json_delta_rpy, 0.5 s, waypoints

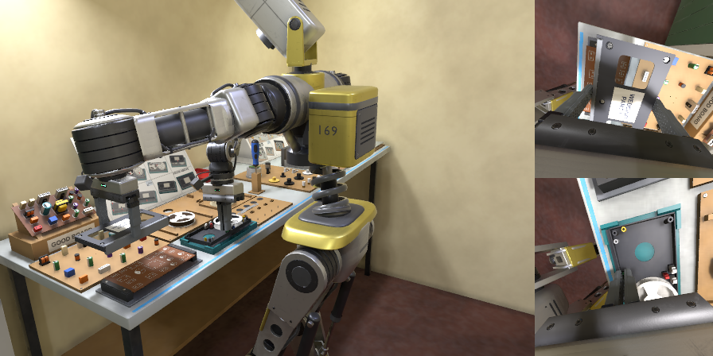R 239 78 845, -12 11 -99, 99 1 -12, 4. L 326 353 931, 0 0 -100, 100 0 0, 101. Base. Camera -421 881 1304, 52 -80 -30, -84 -54 -2

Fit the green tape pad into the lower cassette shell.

{"right": {"position": {"x": -2.0, "y": -0.4, "z": -3.8}, "rotation": {"roll": -3.3, "pitch": -3.1, "yaw": 0.0}, "grip": 0.00}, "left": {"position": {"x": -0.1, "y": -0.2, "z": 0.5}, "grip": 0.86}}
